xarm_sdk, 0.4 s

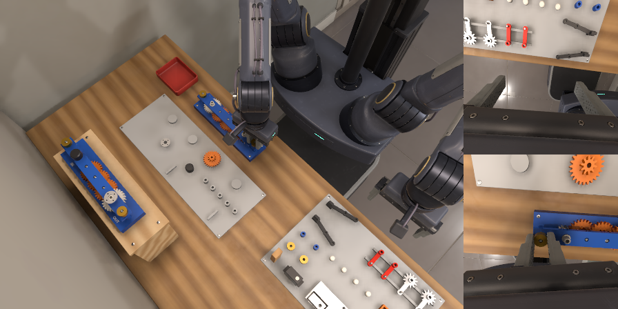R 393 -22 68, 0 1 -100, 11 -99 -1, 20. L 342 355 170, 0 0 -100, 0 -100 0, 110. Base. Camera 723 279 990, -26 -32 -91, -71 70 -4
right.set_servo_cartesian([393.0, -22.5, 68.3, -179.4, 0.1, 6.4])
right.set_gripper_position(153)
left.set_servo_cartesian([342.1, 355.0, 169.6, 179.9, 0.1, 0.0])
left.set_gripper_position(850)
base.move(0.0, 0.0, 0.0)

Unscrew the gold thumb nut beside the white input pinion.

right.set_servo_cartesian([393.6, -22.7, 69.7, -179.5, -0.5, 57.4])
right.set_gripper_position(130)
left.set_servo_cartesian([342.2, 355.1, 169.5, 179.9, 0.1, 0.0])
